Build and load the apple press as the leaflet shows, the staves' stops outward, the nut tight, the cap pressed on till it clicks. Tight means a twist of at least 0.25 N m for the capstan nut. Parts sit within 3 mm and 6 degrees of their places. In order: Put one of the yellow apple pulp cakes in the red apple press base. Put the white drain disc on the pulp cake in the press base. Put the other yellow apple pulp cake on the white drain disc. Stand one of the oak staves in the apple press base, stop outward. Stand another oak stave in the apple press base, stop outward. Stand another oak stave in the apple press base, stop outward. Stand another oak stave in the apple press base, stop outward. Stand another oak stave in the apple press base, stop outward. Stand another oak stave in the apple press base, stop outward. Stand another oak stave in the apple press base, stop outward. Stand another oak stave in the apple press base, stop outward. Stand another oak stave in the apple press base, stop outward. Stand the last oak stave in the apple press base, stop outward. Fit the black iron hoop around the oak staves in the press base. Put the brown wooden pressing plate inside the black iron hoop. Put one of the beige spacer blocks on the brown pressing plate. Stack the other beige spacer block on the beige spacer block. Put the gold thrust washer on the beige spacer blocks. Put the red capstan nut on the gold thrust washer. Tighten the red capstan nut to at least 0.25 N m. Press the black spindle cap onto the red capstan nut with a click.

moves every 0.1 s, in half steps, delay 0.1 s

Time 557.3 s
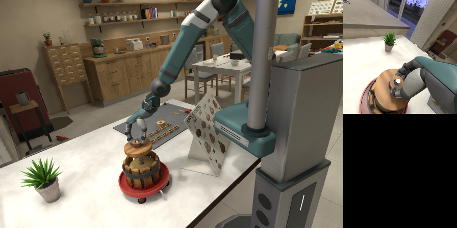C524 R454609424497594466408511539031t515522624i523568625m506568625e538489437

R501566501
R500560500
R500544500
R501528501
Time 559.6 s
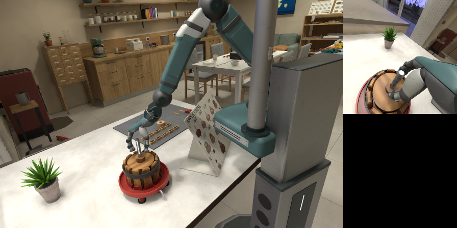C524 R454613425496594466409510540050t515514624i524579626m507579625e534492437

R498424493504494493500t500506500i500495500m500495500
R490446469510480477500
R480466445518462462500t500506500i500495500
R473484422522448450500t500504500i500494500m500495500
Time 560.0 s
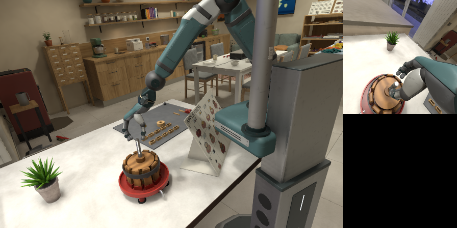C524 R453599420514595474406522528040t515520624i524575626m507575625e541487436

R472500411522440442500t500504500i500494500
R476520407522436439500t500504500i500494500m500496500
R479542409518436441500t500504500i500494500m500496500
R484570427513448452500t500504500i500494500m500496500
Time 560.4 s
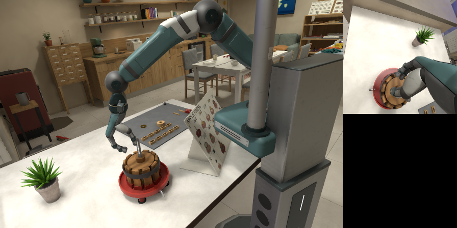C524 R450602403558581505419558493030t516524624i524567626m507570625e521506425

R490588448508464464500t500504500i500494500m500496500
R496586475504478477500t499504500i500494500m500496500
R500578494502490489500t499505500i500494500m500496500
R502566507t500505500i500494500m500496500
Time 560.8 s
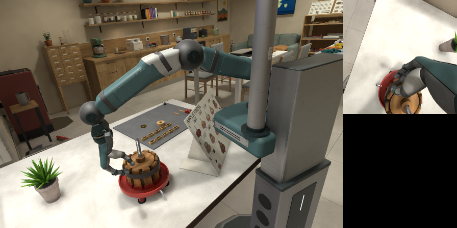C524 R449617396570569520434573482020t515528624i524561626m507566625e510526418

R502556510t500505500m500496500
R501548511t500505500m500496500
R502540510500502500500t500505500m500495500
R502522507t500505500m500495500
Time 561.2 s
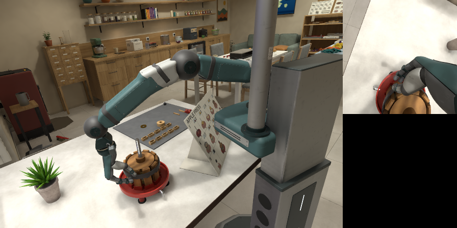C524 R449629398571568520435573481009t515534625i524556626m507561625e507533418

Rt500502499i500499499m500499500
R500500500t500507498i499496499m500498499
Rt500501500i500501500m500499500
Ri500501500
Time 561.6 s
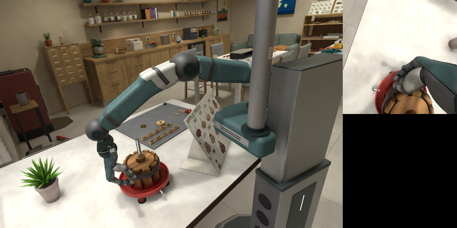C524 R449631399571568520435573482001t515540623i523554625m507557625e507535418

hold
R501498501m500499500
R500498506
R499500510500502500500
R499500513
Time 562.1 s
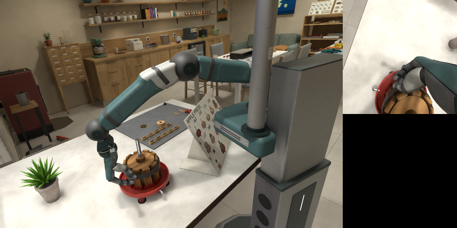C524 R449631399571568520435573482002t515538624i524555625m507556625e507534418

R499500513500502500500
R501498508
R502500504
hold
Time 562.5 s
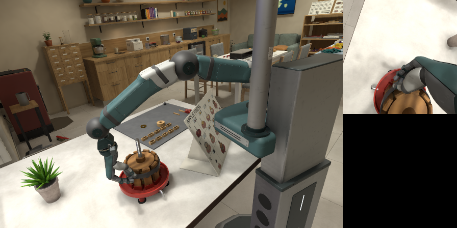C524 R449631401571568519434573483003t515538624i524555625m507556625e507534420

hold
R498498490t500488500i500512500m499513500
R494490479500498500500t500476500i500522500m500527499
R493472475500496500500t500468500i500528501m499531500
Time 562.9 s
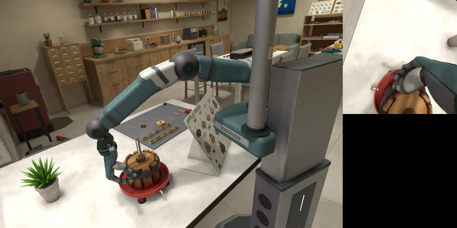C524 R448630399571568519434573482024t515528625i524566625m506568625e507535419

R494454479500496500500i500523500m500522500
R493442486i500514500m500510500
R491442495499500501500m500502500
R484460515499506504500
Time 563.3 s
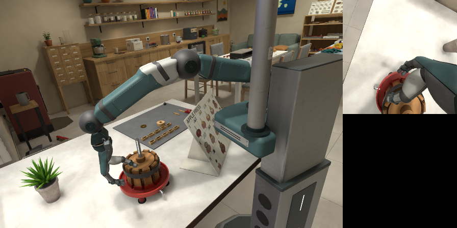C524 R447621396570568520434573481069t515505625i524588626m506589625e508533418

R477480541499514507500
R469498571499524507500
R462506592499530510500
R457512609498536514500
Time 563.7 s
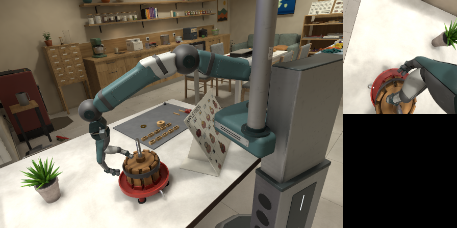C524 R441617406569572511429570490070t515504624i524589626m506589625e508529422

R456512619498538517500
R465512627500540518500
R474514632500542518500
R490516632500542518500
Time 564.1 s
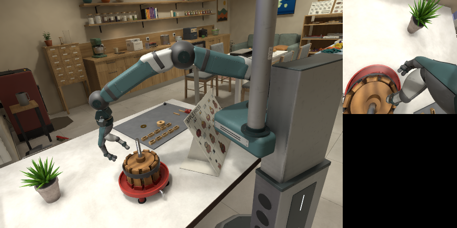C524 R432620431560580492421560511070t515504624i524589626m506589625e506528436

R504516634501542520500
R521516633500542521500
R533514631501542520500
R542514628501542520500
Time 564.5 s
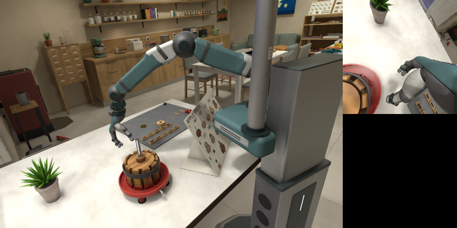C524 R433624458543587476421549536070t515504624i524589626m506589625e510521450

R545514628501542520500
R547516627501542520500
R547516627503542518500
R547516627503542518500
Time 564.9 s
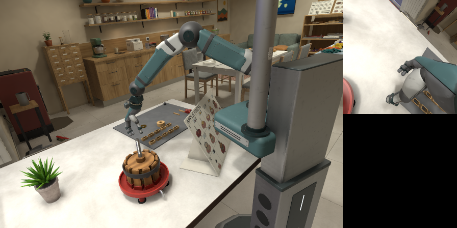C524 R443628487518592466431537563070t515504624i524589626m506589625e519513466

R549516629504542520500
R549516629504540520500
R547518627504540520500
R549518626504540520500
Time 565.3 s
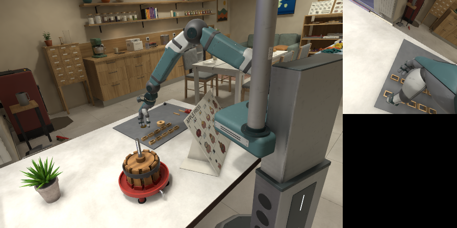C524 R450631510497594465446528580070t515504624i524589626m506589625e524512474

R549518626506538521500
R549518626507538519500
R549518623507536519500
R545518615505532518500
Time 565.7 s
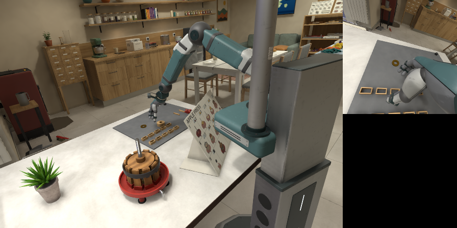C524 R459635537475593472468519593070t515504624i524589626m506589625e529515486

R539518601505528515500
R531528583504522514500
R525542562504518511500
R517548539
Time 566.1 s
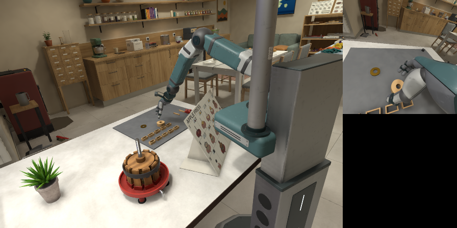C524 R466641557459590482486513598070t515504624i524589626m506589625e533524497

R508542518503504503500
R503526505
hold
hold
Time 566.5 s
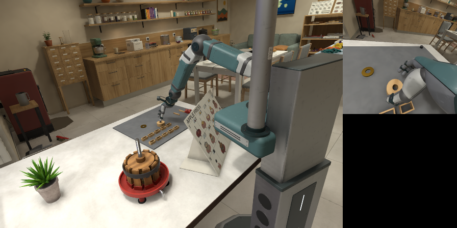C524 R467647560458589484487512598070t515504624i524589626m506589625e532529499

hold
hold
R500518500
R501534499t500505500i500496500m500495500
R501542499499500499500
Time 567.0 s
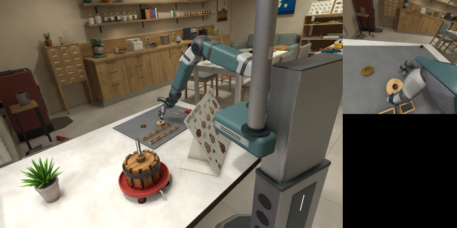C524 R467650560458589484487512598068t515505624i524589626m506588625e532532500

R500538500t500505500i500496500m500495500
R500524500t500504500i500496500m500495500
Rt500504500i500496500m500495500
Rt500504500i500496500m500495501
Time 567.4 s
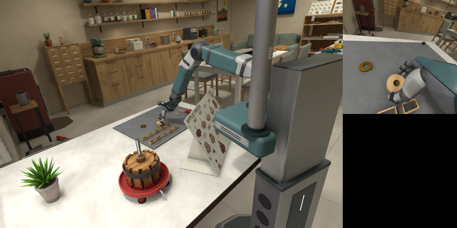C524 R467655560458589484487512598058t515510624i524584626m507583625e531535501

Rt500504500i500495500m500495500
Rt500504500i500495500m500495500
Rt500504500i500495500m499495500
Rt500504500i500495500m499495501
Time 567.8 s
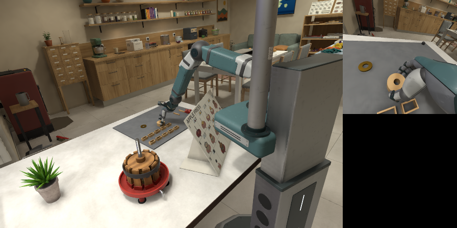C524 R467655560458589484487512598049t515514624i524578626m507578625e531536501

Rt500501500i500499500m499500500
Rt500507499i500497499m500498499
Rt501513498i499494499m499496499
Rt501516498i499492499m499493499
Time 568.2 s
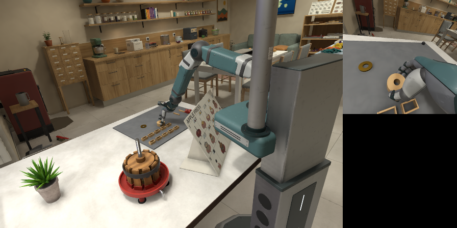C524 R467655560458589484487512598047t515515624i524577625m507577625e531536501

Rt501515498
Rt501516498i499490499m500491499
hold
R500500497
R500484497
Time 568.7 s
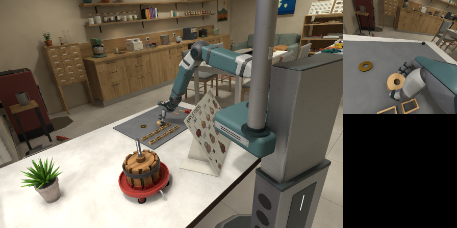C524 R467655560458589484487512598046t515516624i524577626m507576625e531536501

R498464496
R498446493
R500440484500498500500
R501446466500496500500
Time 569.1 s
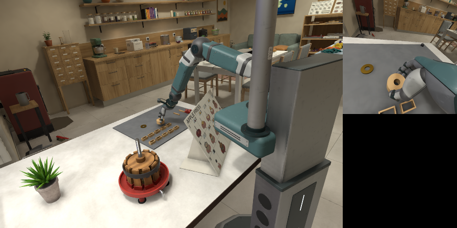C524 R467649559458589483487512598045t515516624i523576626m507576625e532530499

R502456443500494500500
R502454419500490500500
R500448401499488499500
R500442391499486499500
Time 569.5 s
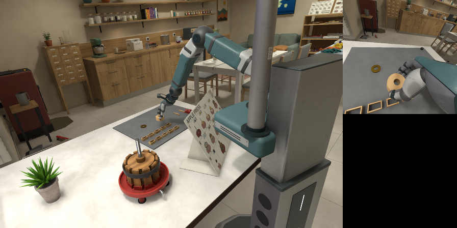C524 R468638548459589482483512598045t515516624i523576626m507576625e534518493

R501440384500484500500
R501440381500482500500
R498440381499482499500
R498440381499482499500
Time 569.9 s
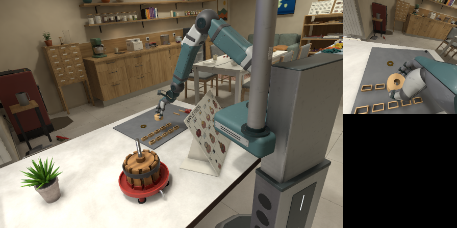C524 R469624522461589477471511595045t515516624i523576626m507576625e538499477

R498440381499480499500
R498440381499478499500
R500440380499478499500
R500440380499478499500
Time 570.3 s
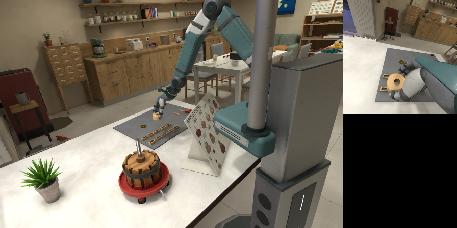C524 R469613501465589472459512590045t515516624i523576626m507576625e543490466

R498440378499476499500
R495440378500474500500
R494442377499474501500
R488448375497472500500
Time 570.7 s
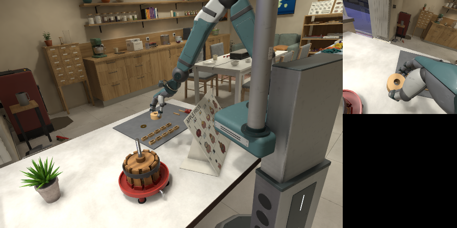C524 R470601477470590467444512582045t515516624i523576626m507576625e554481453

R479458372499470499500
R465470370499468499500
R455480372499468499500
R450490378499472501500
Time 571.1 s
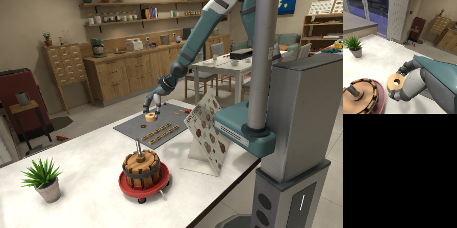C524 R467592452478590462429512569045t515516624i523576626m507576625e561478444

R452496388499476501500
R457502406499480501500
R467506428500484500500
R480518453
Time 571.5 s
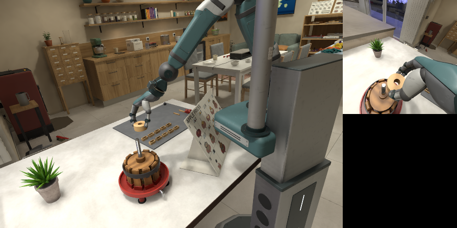C524 R458591431485590458417512555045t515516624i523576626m507576625e555480440

R491526474499496501500
R495520488499498501500
hold
hold
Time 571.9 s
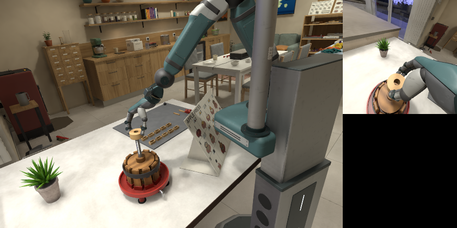C524 R455595424487589457415512551045t515516624i523576626m507576625e550482438

R501500499
hold
hold
R499510501501498499500
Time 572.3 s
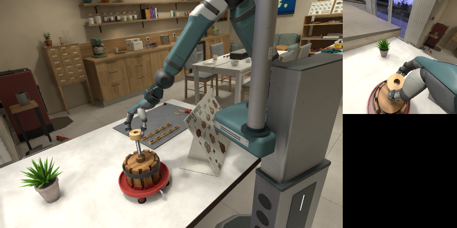C524 R455595424487589457415512551045t515516624i523576626m507576625e549483438

R497520500
R497528500
R499534501t502517497m499492497
R501550501
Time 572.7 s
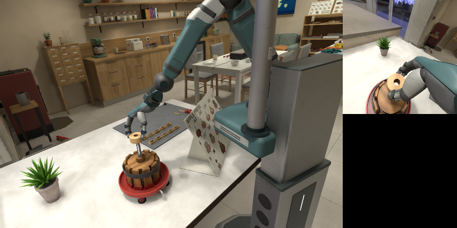C524 R455601424488590458415512551045t515516624i523576626m507576625e545485438

R500562500
R500568500
R500564500
R501548501
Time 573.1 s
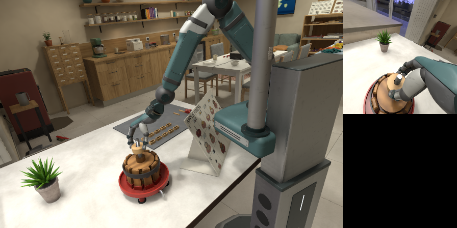C524 R454613424488590458415512550045t516516624i523576626m506576625e537489437

R501532501
hold
R501504501
hold
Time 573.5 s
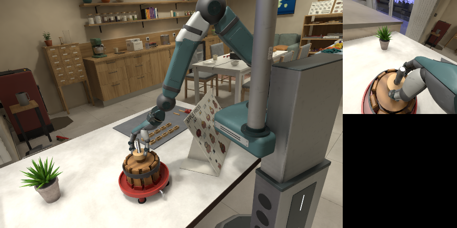C524 R455618424488590458415512551045t516515624i523576626m506576625e532493437

hold
R500500500t501512499i500494499m500495499
Rt500504500i500498500m500498500
Rt500499500i500501500m500501500
Rt500497500i500503500m500503500
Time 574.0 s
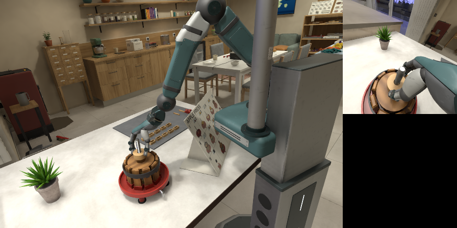C524 R455619424487590458415512551046t516515625i524576626m506576625e532493437

Rt500496500i500505500m500505500
Rt500490500i500512500m500511500
Rt500493500i500509500m500509500
hold
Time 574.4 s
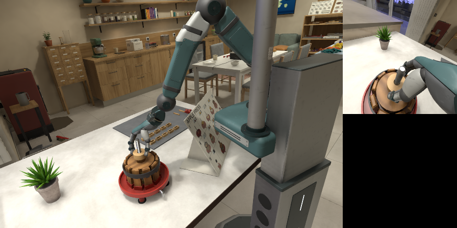C524 R455619424488590458415512551057t515510625i524583626m506582625e532493437

R500496500t500498499i500502499m500503500
R500480503t500499500
R503462508i500501500
R507454517500502500500
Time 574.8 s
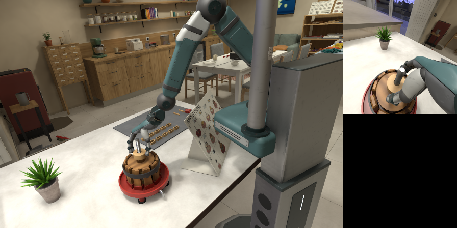C524 R454616424487590458415512551069t515504624i524589625m507589625e535491437

R509460526500504500500
R513480543501508499500
R519500560501512499500
R528512586501516499500
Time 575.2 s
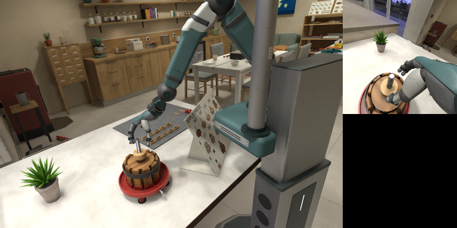C524 R456609430486590459416512554070t515504625i524589626m507589625e540488439

R535518608504520498500
R539520622504524498500
R543522629503526497500
R543522632503528497500
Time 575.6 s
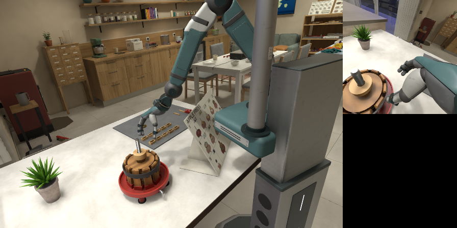C524 R463613450481591463425511565070t515504625i524589626m507589625e541487447

R542522633503528497500
R544522635504528496500
R546522635504526496500
R548522636504526496500
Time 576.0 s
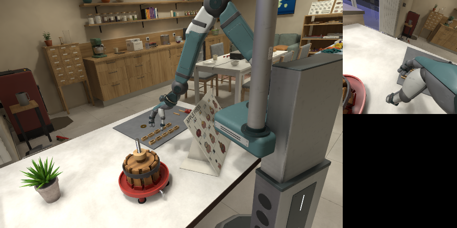C524 R472618480476592469442512580070t515504625i524589626m507589625e542489460

R549522634503528497500
R552522634503528497500
R558522631503526497500
R563522628504526496500
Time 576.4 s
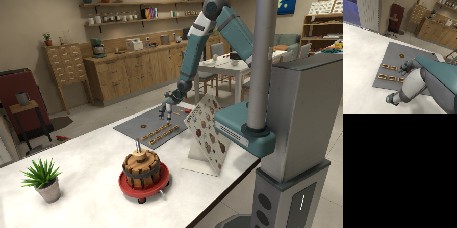C524 R480622503473593474457512589070t515504625i524589626m507589625e543492470

R567522626503524497500
R573522623503524497500
R577522621501524496500
R581522620501524496500
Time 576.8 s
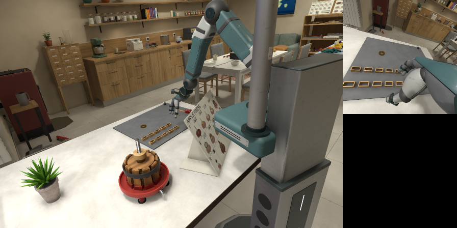C524 R493626529471594480474512596070t515504625i524589626m507589625e546497482

R581522617501522496500
R581522617501522496500
R581522617501520496500
R581522617503520497500
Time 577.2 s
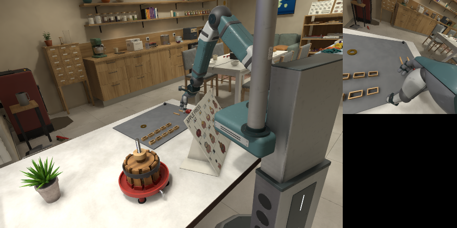C524 R508631552472595485490513599070t515504625i524589626m507589625e553503494

R579520616503518497500
R575520609501516496500
R568520598500514497500
R556530579500510497500
